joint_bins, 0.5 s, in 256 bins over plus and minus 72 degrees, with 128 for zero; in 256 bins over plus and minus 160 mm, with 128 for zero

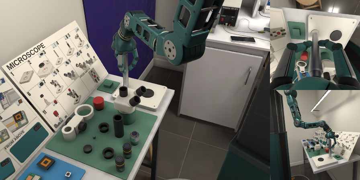R joints 17 7 85 10 -54 165, 478 -104 127, 0 0 -100, -100 8 0, 20, tips 0 -17 152, 16 9 153, -16 9 153. Torso joints 843. Base. Camera -138 462 677, 55 -55 -63, -72 -69 -1

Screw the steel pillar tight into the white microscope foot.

135 132 122 158 113 75 55 128 119 129 136 132 129 120 132 129 128 128 128 128
